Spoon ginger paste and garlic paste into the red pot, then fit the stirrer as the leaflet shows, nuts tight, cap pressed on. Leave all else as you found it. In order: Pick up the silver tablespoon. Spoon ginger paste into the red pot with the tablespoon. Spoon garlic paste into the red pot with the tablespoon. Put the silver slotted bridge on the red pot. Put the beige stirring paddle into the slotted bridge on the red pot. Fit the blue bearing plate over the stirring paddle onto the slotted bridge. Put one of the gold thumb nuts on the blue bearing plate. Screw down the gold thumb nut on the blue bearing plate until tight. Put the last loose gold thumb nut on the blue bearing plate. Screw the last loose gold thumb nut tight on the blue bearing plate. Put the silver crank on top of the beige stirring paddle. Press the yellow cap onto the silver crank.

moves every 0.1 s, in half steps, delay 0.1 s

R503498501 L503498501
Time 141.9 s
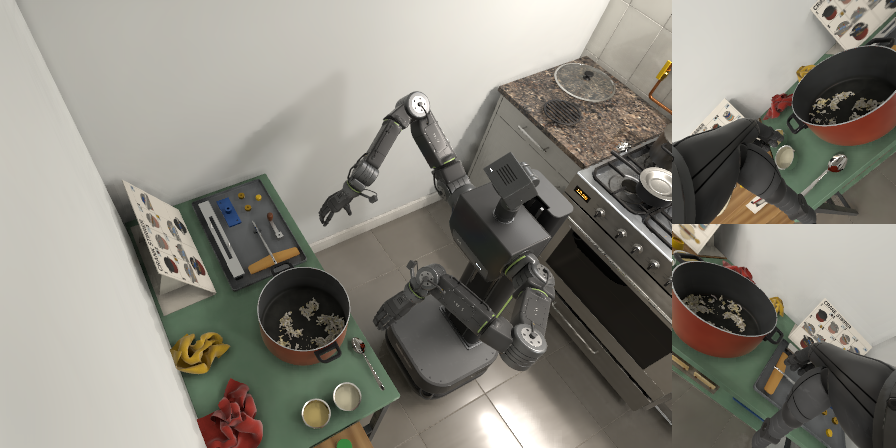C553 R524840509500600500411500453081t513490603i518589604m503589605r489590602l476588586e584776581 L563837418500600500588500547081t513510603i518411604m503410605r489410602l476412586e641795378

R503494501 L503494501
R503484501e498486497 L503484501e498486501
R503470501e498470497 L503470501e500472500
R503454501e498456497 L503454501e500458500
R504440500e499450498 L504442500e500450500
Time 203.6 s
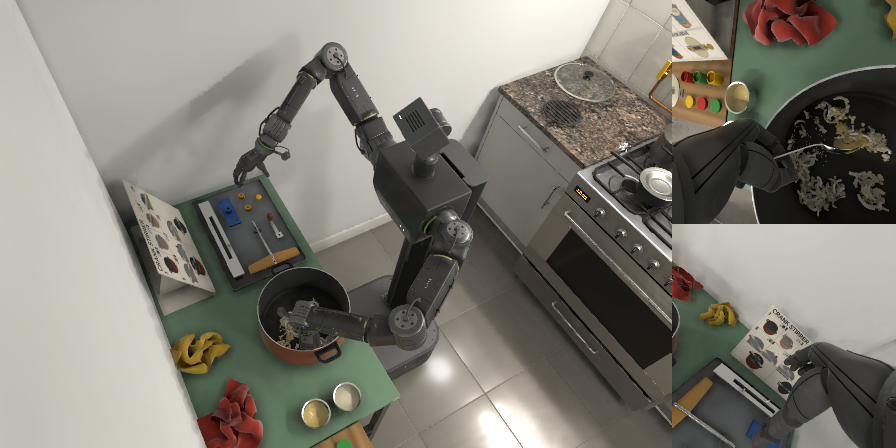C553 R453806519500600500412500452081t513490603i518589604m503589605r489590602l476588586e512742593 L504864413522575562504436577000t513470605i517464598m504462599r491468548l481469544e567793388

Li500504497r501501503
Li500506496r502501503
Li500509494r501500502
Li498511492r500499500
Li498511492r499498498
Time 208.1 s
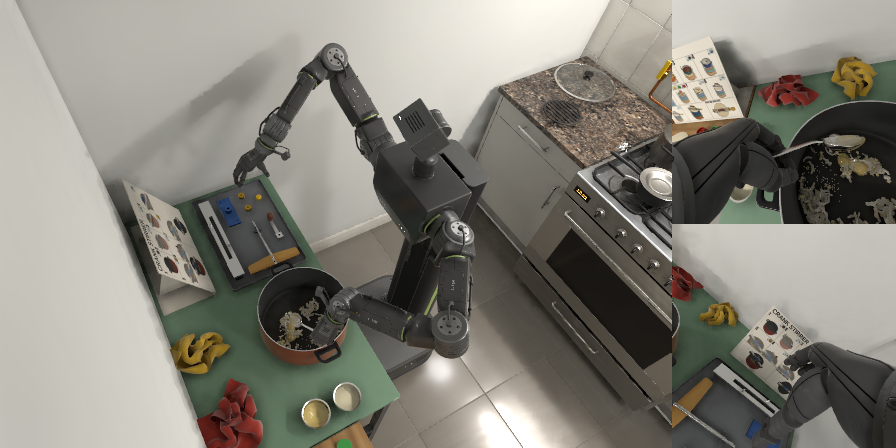C553 R453806519500600500412500452081t513490603i518589604m503589605r489590602l476588586e513743593 L509849408490592537551473582000t513471605i517465598m504462599r491468548l481469544e591782380

hold
hold
hold
L503500501
hold
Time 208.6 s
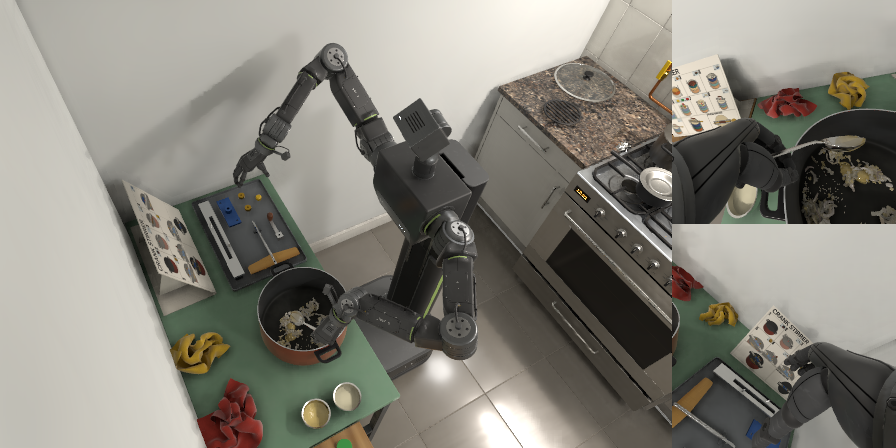C553 R453806519500600500412500452081t513490603i518589604m503589605r489590602l476588586e512743593 L510847407484593534556480581000t513471605i517465598m504462599r491468548l481469544e596783379

hold
hold
hold
L501498502
L500498507498504501500
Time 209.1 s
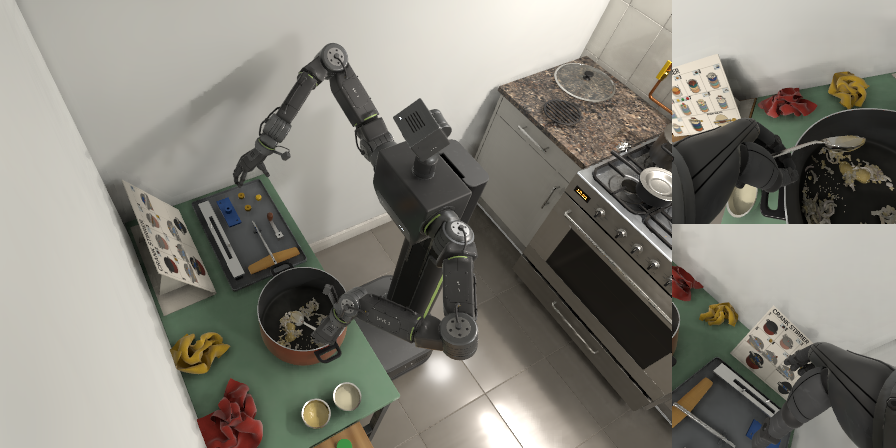C553 R453806519500600500412500452081t513490603i518589604m503589605r489590602l476588586e513743593 L510847407484593534556480581000t513471605i517465598m504462599r491468548l481469544e597783379

L495498515498508501500e487508501
Re496494498 L488500528496514500500e482518501
L482500538494520501500e473528502
L477500548492526502500e467538503
Re500506500 L474494554488530503500e466548506
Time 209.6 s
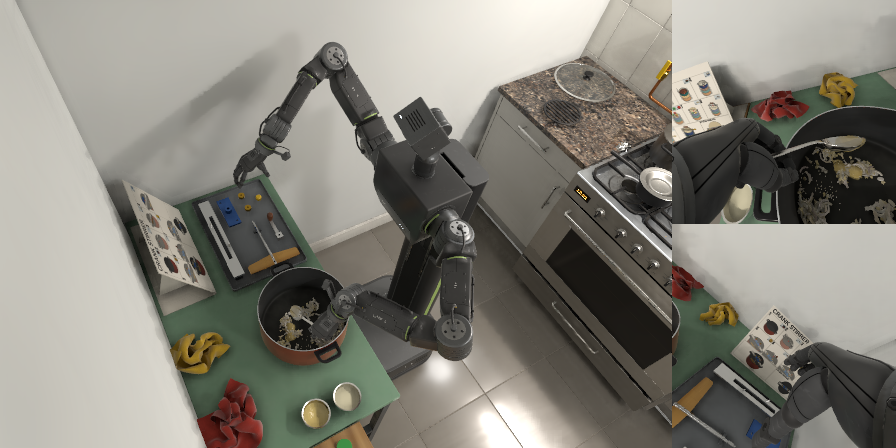C553 R453806519500600500412500452081t513490603i518589604m503589605r489590602l476588586e512742593 L508848412487594533562482576000t513471605i517465598m504462599r491468548l481469544e594785379

L472490560486536503500e462562510
L471486563484538504500e463574512
L471484558481538506500e466584517
L474482547480538509500e472596523
L479476528478534510500e486604529
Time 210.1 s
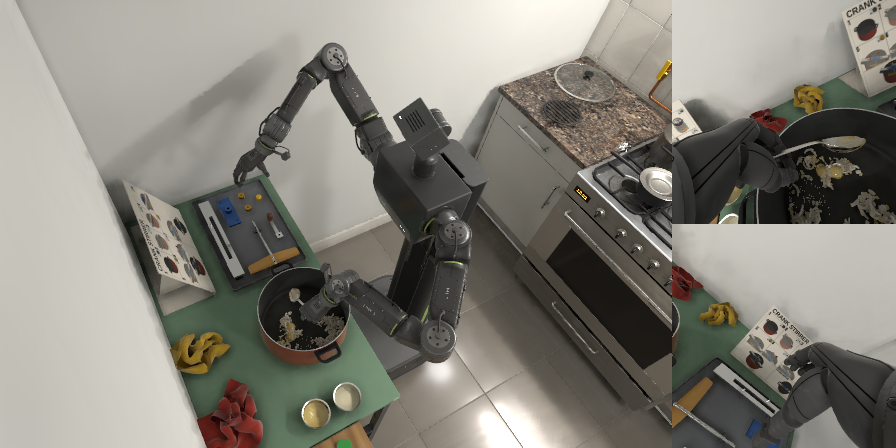C553 R453806519500600500412500452081t513490603i518589604m503589605r489590602l476588586e512743593 L502845424492597524581492558000t513471605i517465598m504462599r491468548l481469544e586798381

L489478497476530514500e508610530
L505482456472524516500e538610531
L521492424471514517500e565606532
L539504399474504515500e584598535
L557516382476494514500e603584535
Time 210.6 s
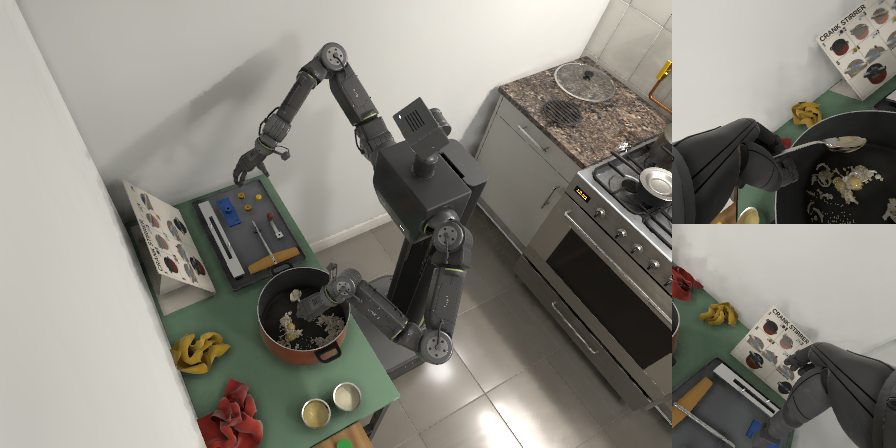C553 R453806520500600500412500452081t513490603i518589604m503589605r489590602l476588586e512742593 L500842418486599508590509542000t513471605i517465598m504462599r491468548l481469544e590820387

L574524372477488513500e618564534
L587528370476486511500e626544534
L595528376478484510500e624528535
L597526387481484506500e618518536
L598524398482484505500e608510540
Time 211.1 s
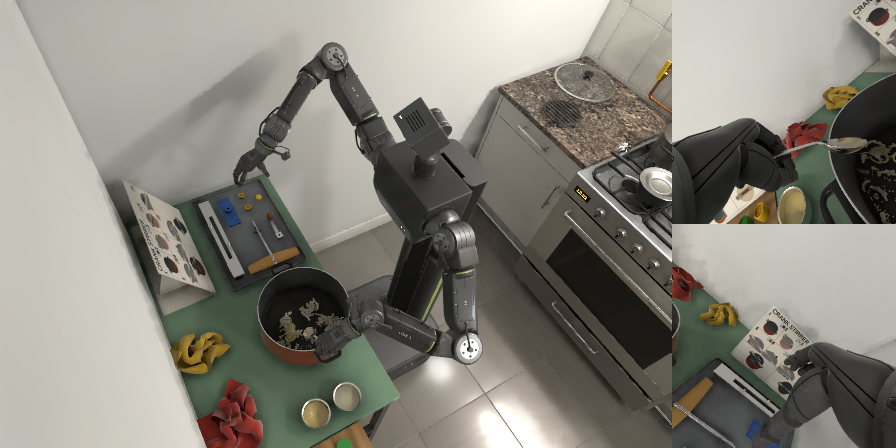C553 R453806519500600500412500452081t513490603i518589604m503589605r489590602l476588586e512742593 L515847391477597492585524547000t513471605i517465598m504462599r491468548l481469544e614833394

L597520408484484504500e598506543
L599518415486486503500i499501499e590504545
L599514423489486504500e582504547
L597510428489486504500e574502549
L592504436489486504500e566500547
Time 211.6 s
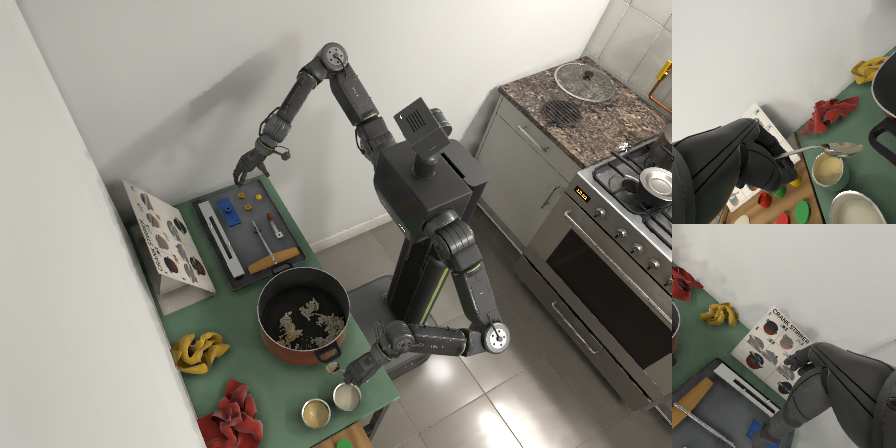C553 R453806519500600500412500452081t513490603i518589604m503589605r489590602l476588586e512742593 L536851372475595481579531553000t513469605i516462599m504462599r491468548l481469544e636835402

L587502443489488502500e557496543
L577500453491490501500i501503498
L564496463494492501500
L547496473494494501500
L529496483
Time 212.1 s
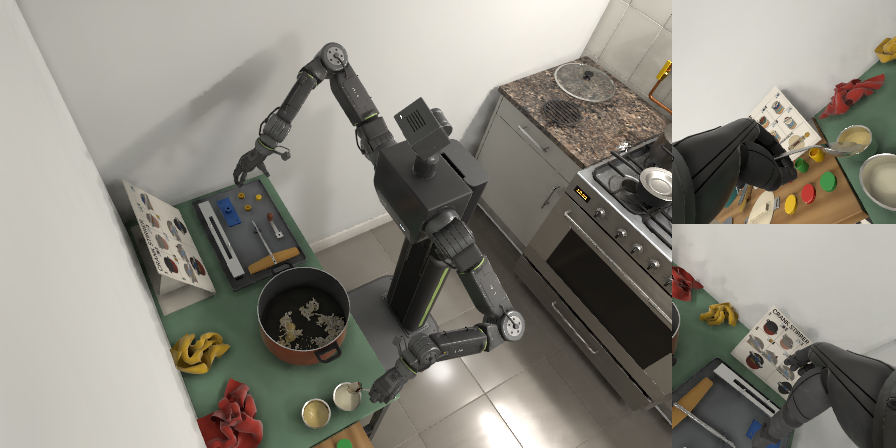C553 R453806519500600500412500452081t513490603i518589604m503589605r489590602l476588586e512742593 L552851360475593473574536556000t513469604i516461599m504461599r491468548l481469544e648834411

hold
L506498499
hold
hold
hold
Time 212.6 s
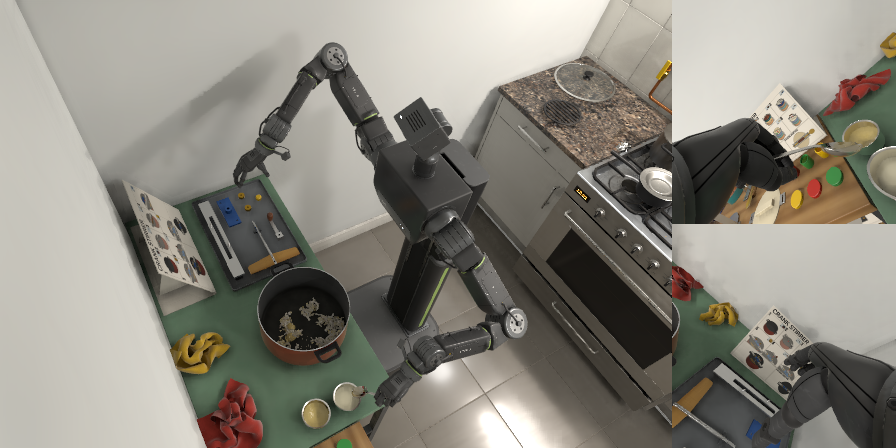C553 R453806519500600500412500452081t513490603i518589604m503589605r489590602l476588586e512742593 L555851358476593471574537557000t513468604i516461599m504461599r491468548l481469544e650833413

hold
hold
L491522505495498491500
L483546510489498481500
L477562513485500474500
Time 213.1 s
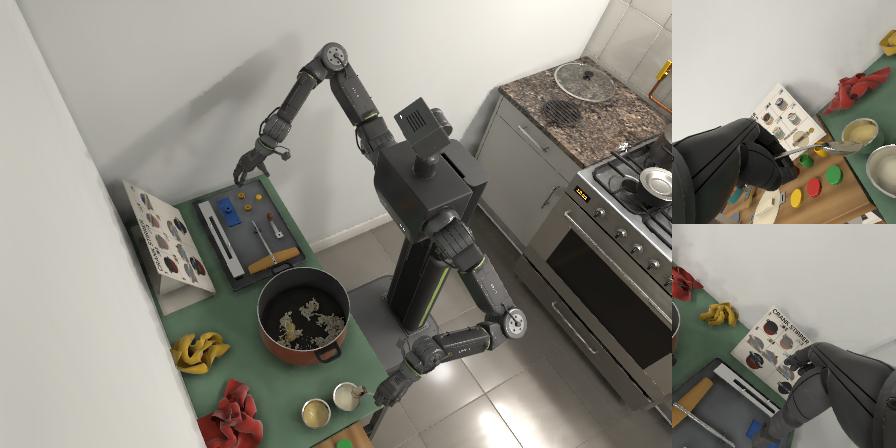C553 R453806519500600500412500452081t513490603i518589604m503589605r489590602l476588586e512742593 L554853358478593470574536556000t513468604i516461599m504461599r491468548l481469544e650834413

L478560515485500474500
L486544512489500481500
L493526508493500488500
L499512505
hold
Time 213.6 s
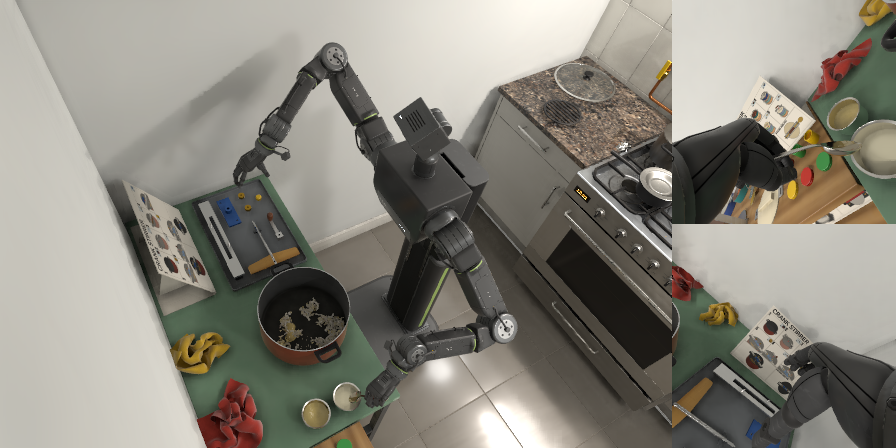C553 R453806519500600500412500452081t513490603i518589604m503589605r489590602l476588586e512742593 L551863360492592462579529554000t513468604i516461599m504461599r491468548l481469544e644838412

L501500502
hold
hold
hold
hold
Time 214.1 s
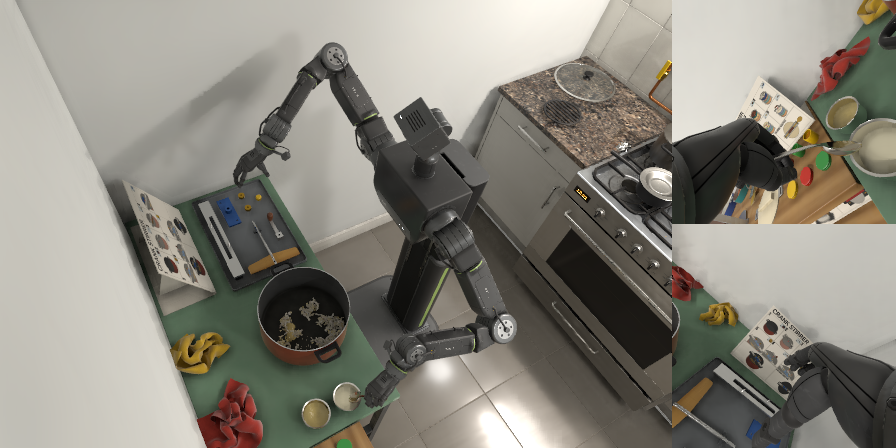C553 R453806519500600500412500452081t513490603i518589604m503589605r489590602l476588586e512742593 L551863360492592462579529554000t513468604i516461599m504461599r491468548l481469544e644838412

hold
hold
hold
hold
hold
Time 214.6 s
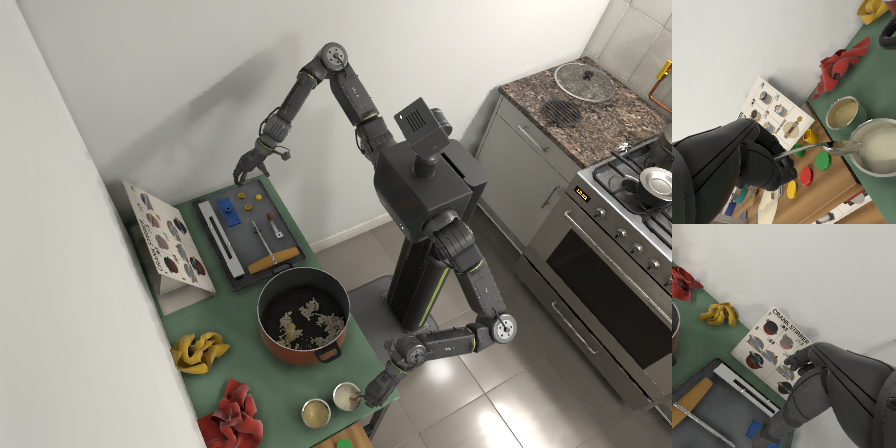C553 R453806519500600500412500452081t513490603i518589604m503589605r489590602l476588586e512742593 L551863360492592462579529554000t513468604i516461599m504461599r491468548l481469544e644838412

hold
hold
hold
hold
L495524507497500495500
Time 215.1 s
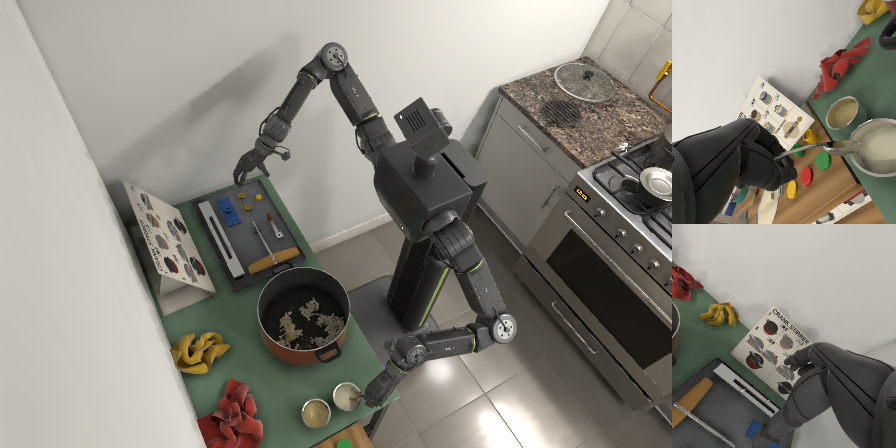C553 R453806519500600500412500452081t513490603i518589604m503589605r489590602l476588586e512742593 L551863360492592462579529554000t513468604i516461599m504461599r491468548l481469544e644838412

L492548514494500490500
L490560515491500489500
L493556511492500491500
L497548506
L500544500502500503500
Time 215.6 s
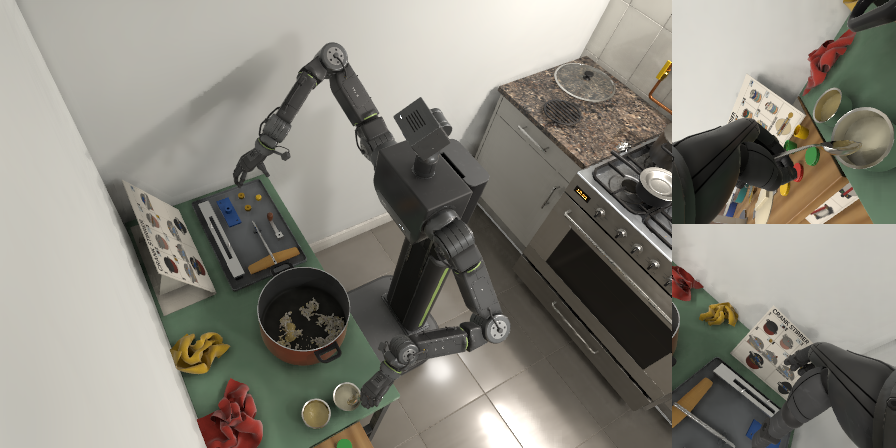C553 R453806519500600500412500452081t513490603i518589604m503589605r489590602l476588586e512742593 L549873362498591458581526552000t513468604i516461599m504461599r491468548l481469544e641842415

L503538498509502516500
L509534495516500528500
L511530496520500535500
L514528497522500538500
L512528497523500540500
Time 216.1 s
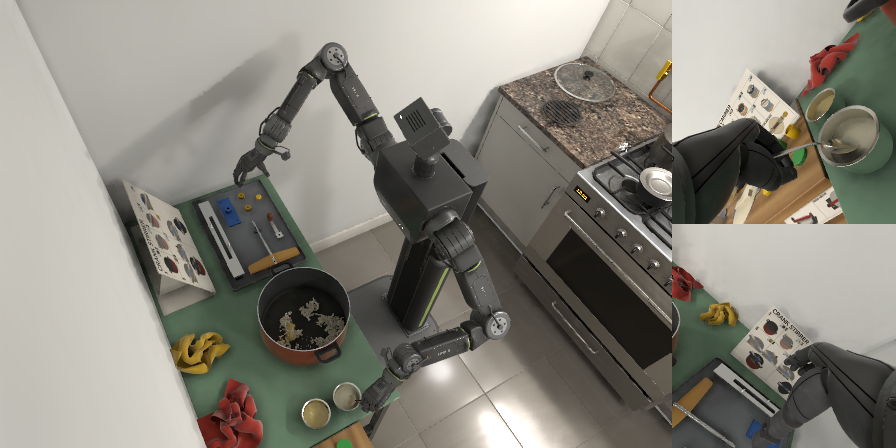C553 R453806519500600500412500452081t513490603i518589604m503589605r489590602l476588586e512742593 L550881362484593466577533555000t513468604i516461599m504461599r491468548l481469544e643844419

L510530497523500540500
L499494503495500491500
hold
hold
hold
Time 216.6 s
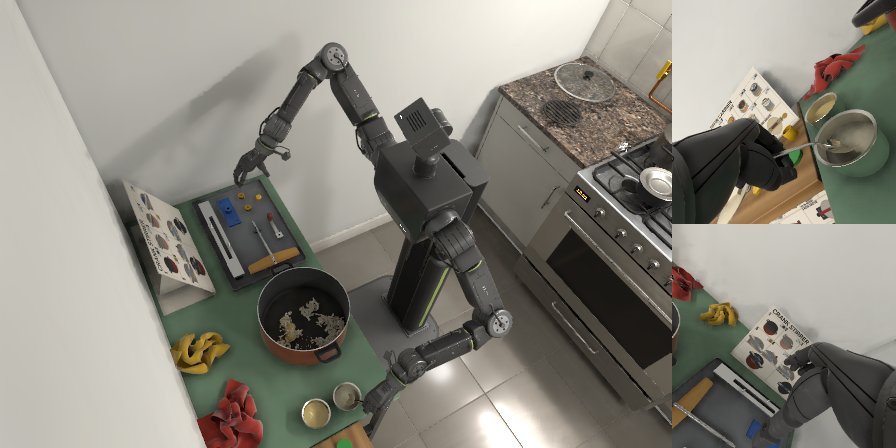C553 R453806519500600500412500452081t513490603i518589604m503589605r489590602l476588586e512742593 L550883362478593470575536556000t513468604i516461599m504461599r491468548l481469544e644844421

hold
hold
hold
hold
L506504499505500509500
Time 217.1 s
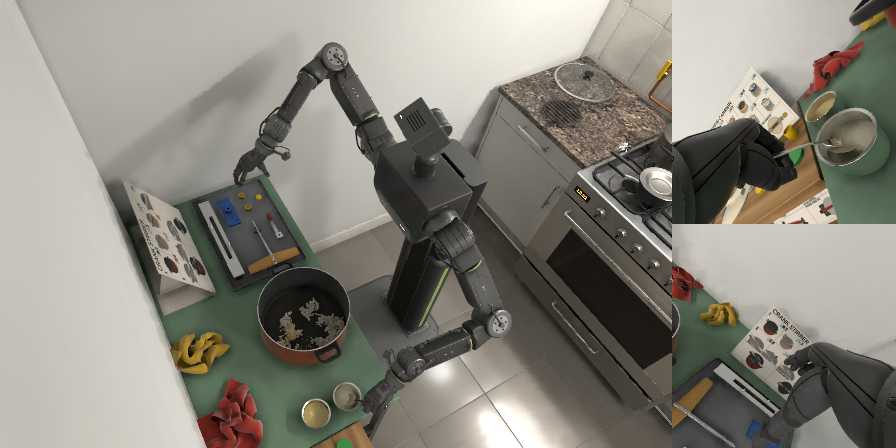C553 R453806519500600500412500452081t513490603i518589604m503589605r489590602l476588586e512742593 L550882362480593469575535556000t513468604i516461599m504461599r491468548l481469544e644844420

L510510497510500517500
L514516497513500523500
L514518497515500526500
L511522498517500529500i501504498
L505528501520500535500i500506497
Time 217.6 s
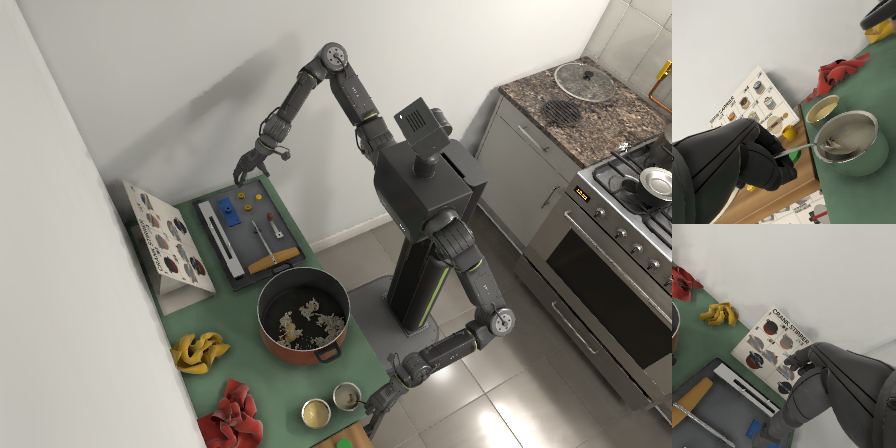C553 R453806519500600500412500452081t513490603i518589604m503589605r489590602l476588586e512742593 L551885361468592477571540559000t513468604i516461599m504461599r491468548l481469544e646843421

L501532502521498536500i500509495
L501534502521498536500i499510495
L503530501521500536500i501506497
L504526500522500538500i500506497
L506522499523500540500i499508495
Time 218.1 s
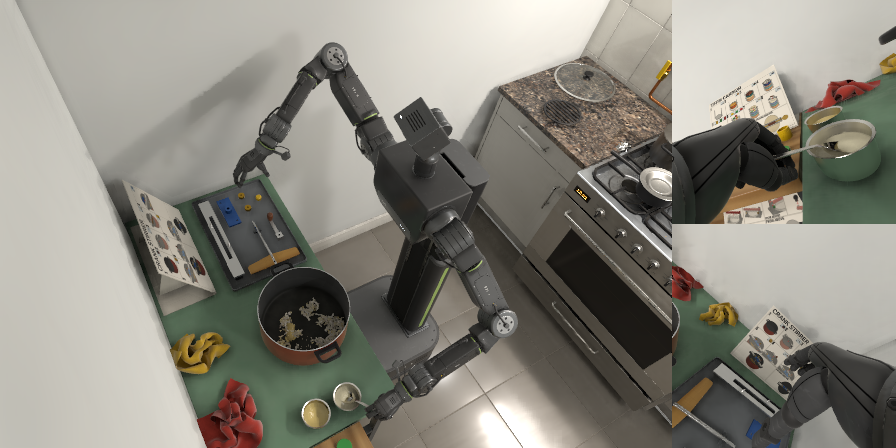C553 R453806519500600500412500452081t513490603i518589604m503589605r489590602l476588586e512742593 L551892362445583490559547566000t513469605i518463599m504462599r491468548l481469544e647841419

L506516499523500540500i499510493
L506510499523500540500
L504504500524500537500
L502496499522500534500
L502484499516500528500
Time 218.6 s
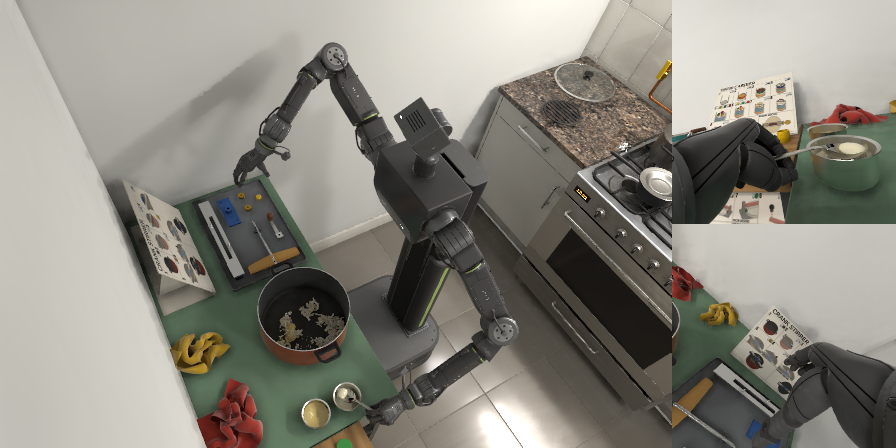C553 R453806519500600500412500452081t513490603i518589604m503589605r489590602l476588586e512742593 L551894362424565503545550574000t513470605i517463599m504462599r491468548l481469544e645836411

L501464497509500516500
L504448495501500502500
L503454498
hold
hold
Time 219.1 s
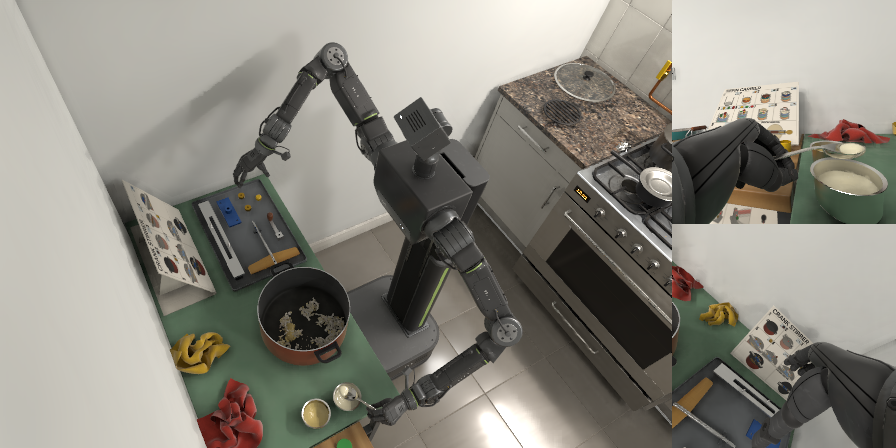C553 R453806519500600500412500452081t513490603i518589604m503589605r489590602l476588586e512742593 L551887361419559506542549577000t513470605i517463599m504462599r491468548l481469544e647833409

hold
hold
hold
hold
hold
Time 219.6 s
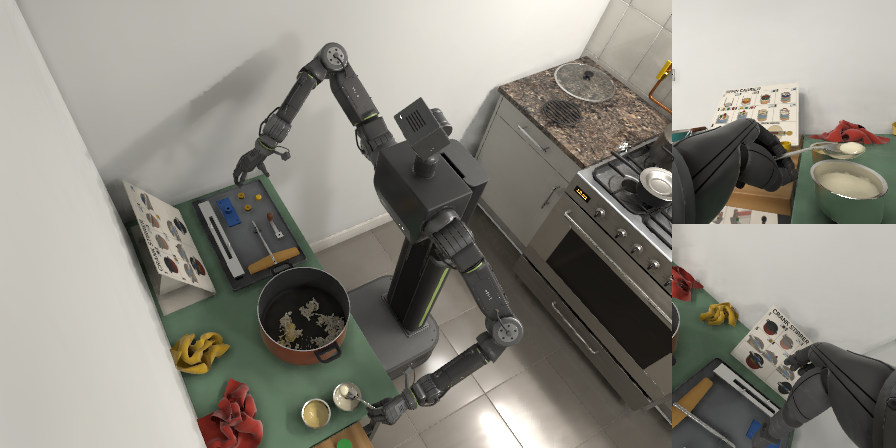C553 R453806519500600500412500452081t513490603i518589604m503589605r489590602l476588586e512742593 L551886361419559506542549576000t513470605i517463599m504462599r491468548l481469544e648832409

hold
hold
hold
hold
hold
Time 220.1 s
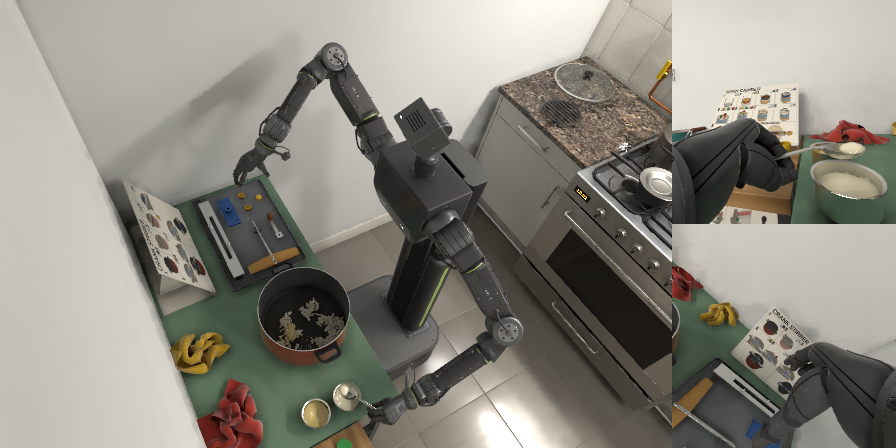C553 R453806519500600500412500452081t513490603i518589604m503589605r489590602l476588586e512742593 L551886361419559506542549576000t513470605i517463599m504462599r491468548l481469544e648832409

hold
hold
hold
hold
hold
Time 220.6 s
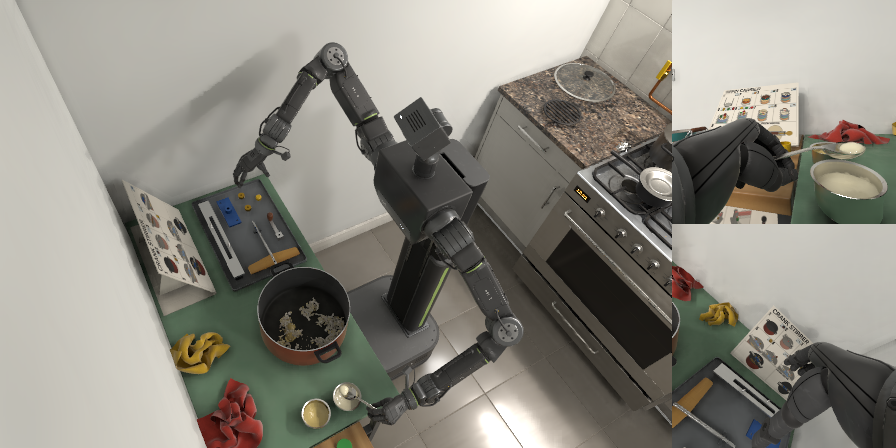C553 R453806519500600500412500452081t513490603i518589604m503589605r489590602l476588586e512742593 L551886361419559506542549576000t513470605i517463599m504462599r491468548l481469544e648832409

hold
hold
hold
hold
hold
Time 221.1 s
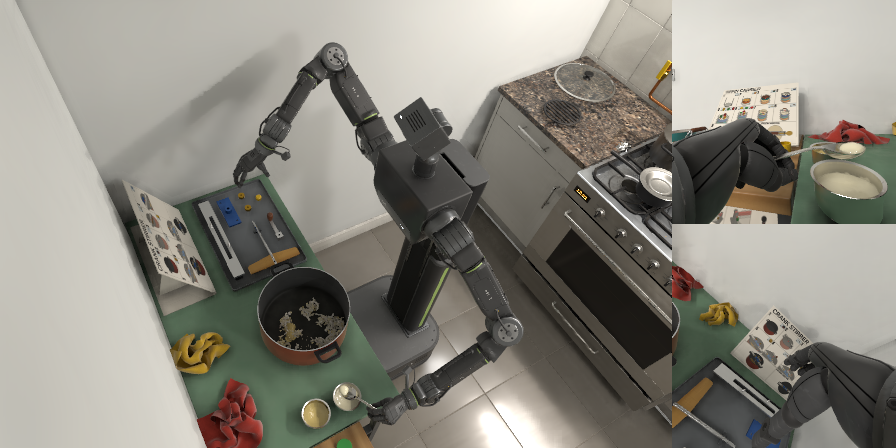C553 R453806519500600500412500452081t513490603i518589604m503589605r489590602l476588586e512742593 L551886361419559506542549576000t513470605i517463599m504462599r491468548l481469544e648832409

hold
hold
hold
hold
hold
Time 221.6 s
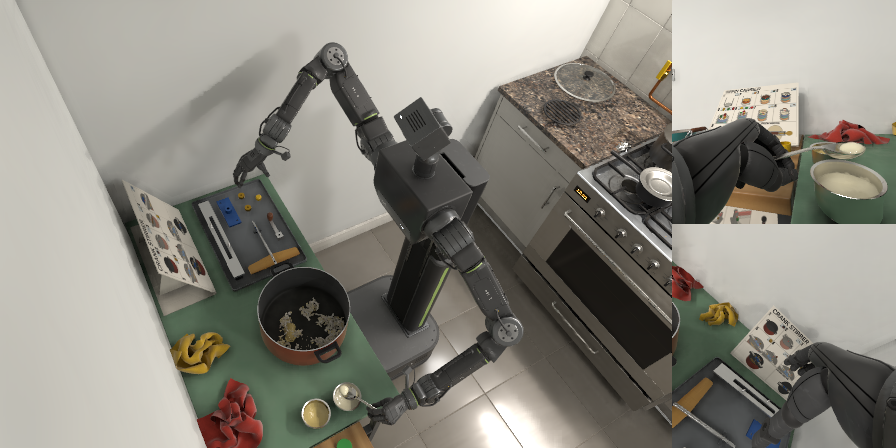C553 R453806519500600500412500452081t513490603i518589604m503589605r489590602l476588586e512742593 L551886361419559506542549576000t513470605i517463599m504462599r491468548l481469544e648832409

hold
hold
hold
hold
hold
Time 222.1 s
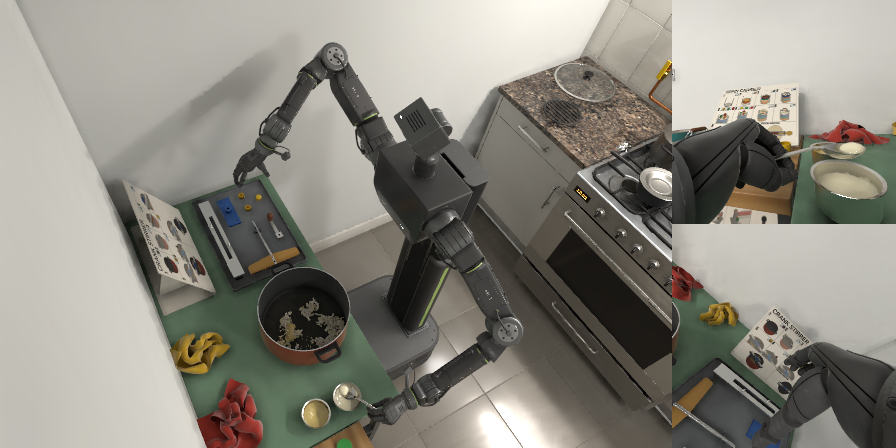C553 R453806519500600500412500452081t513490603i518589604m503589605r489590602l476588586e512742593 L551886361419559506542549576000t513470605i517463599m504462599r491468548l481469544e648832409

hold
hold
hold
hold
hold
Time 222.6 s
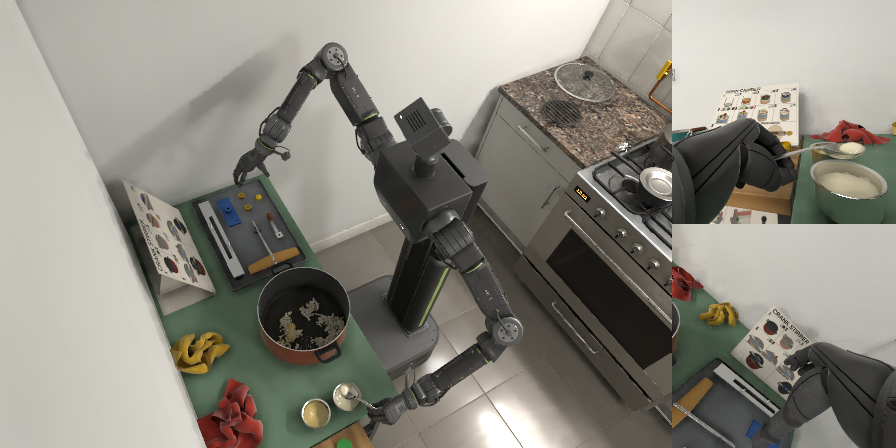C553 R453806519500600500412500452081t513490603i518589604m503589605r489590602l476588586e512742593 L551886361419559506542549576000t513470605i517463599m504462599r491468548l481469544e648832409

hold
hold
hold
hold
hold
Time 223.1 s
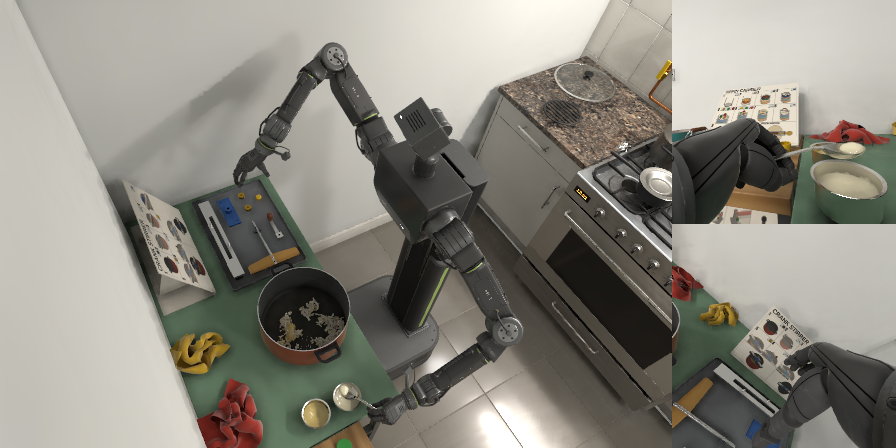C553 R453806519500600500412500452081t513490603i518589604m503589605r489590602l476588586e512742593 L551886361419559506542549576000t513470605i517463599m504462599r491468548l481469544e648832409

hold
hold
hold
hold
hold
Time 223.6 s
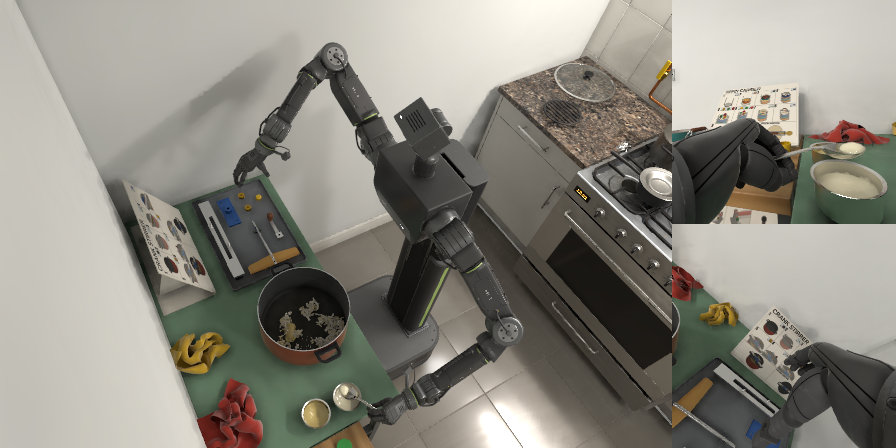C553 R453806519500600500412500452081t513490603i518589604m503589605r489590602l476588586e512742593 L551886361419559506542549576000t513470605i517463599m504462599r491468548l481469544e648832409

hold
hold
hold
hold
hold
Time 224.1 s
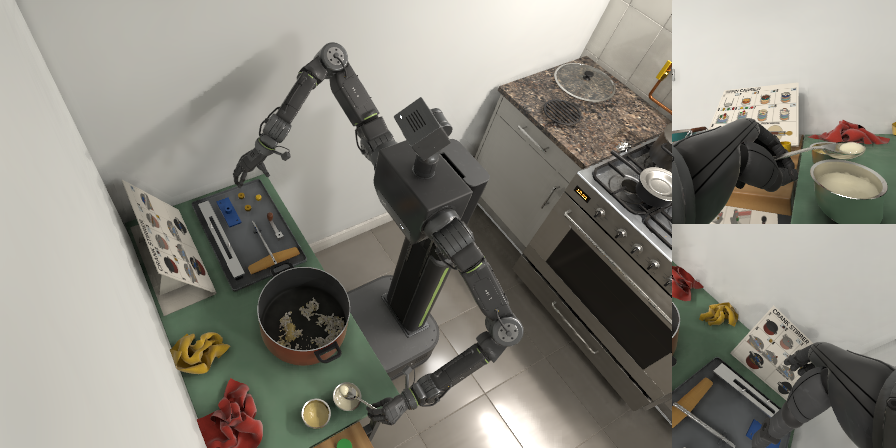C553 R453806519500600500412500452081t513490603i518589604m503589605r489590602l476588586e512742593 L551886361419559506542549576000t513470605i517463599m504462599r491468548l481469544e648832409

hold
hold
hold
hold
L483470510499502498500
